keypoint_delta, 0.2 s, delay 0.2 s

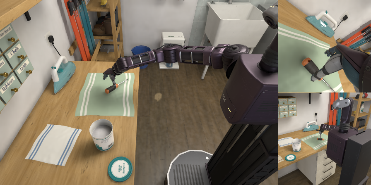R -178 708 832, -4 100 9, -81 -9 58, 79, tips 20 -4 105, 18 88 105, 3 87 105, -11 88 102, -24 88 86. Camera 786, 0 69 72, 100 0 0

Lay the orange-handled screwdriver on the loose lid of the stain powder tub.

R500507500493499505507501495t493505499i500489501m500490501r500489500l501492504
